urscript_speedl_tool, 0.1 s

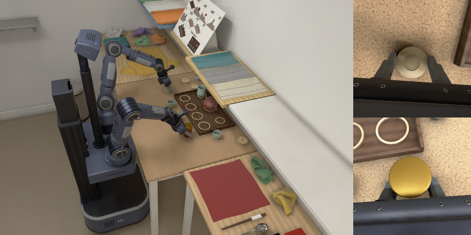R 110 1168 1227, 61 77 19, 31 0 -95, 47. L -20 1173 1682, 30 94 16, 47 0 -88, 59. Base. Camera 1993, 2 65 76, 100 -3 0

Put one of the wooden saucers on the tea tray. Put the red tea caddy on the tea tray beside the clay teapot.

speedl(in_tool([0.016, 0.000, -0.020, 0.00, 0.00, 0.00]), a=5) # right
rq_move(156) # right
speedl(in_tool([0.000, 0.000, 0.000, 0.00, 0.00, 0.00]), a=5) # left
rq_move(130) # left
set_base([0.000, 0.000, 0.00])
